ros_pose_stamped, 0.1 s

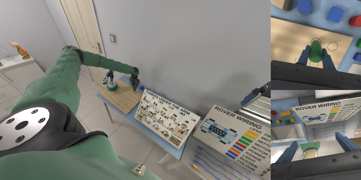R 643 -301 1157, 0 0 -100, 0 -100 0, 110. L 769 476 805, 0 0 -100, -10 -99 0, 34. Base. Head 33 44. Camera 132 46 1510, 60 39 -70, 55 -84 0
right_pose: {position: {x: 0.6434, y: -0.3014, z: 1.1570}, orientation: {x: 1.000, y: 0.000, z: -0.001, w: 0.001}}
right_gripper: {position: 0.1100}
left_pose: {position: {x: 0.7692, y: 0.4762, z: 0.8048}, orientation: {x: -0.999, y: 0.050, z: -0.001, w: 0.002}}
left_gripper: {position: 0.0339}
base: {forward: 0.0000, left: 0.0000, turn_left: 0.000}
head: {pan: 0.578, tilt: 0.767}

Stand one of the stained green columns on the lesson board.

right_pose: {position: {x: 0.6436, y: -0.3014, z: 1.1568}, orientation: {x: 1.000, y: 0.000, z: -0.001, w: 0.001}}
left_pose: {position: {x: 0.7672, y: 0.4758, z: 0.7960}, orientation: {x: -0.999, y: 0.050, z: -0.001, w: 0.002}}
left_gripper: {position: 0.0242}
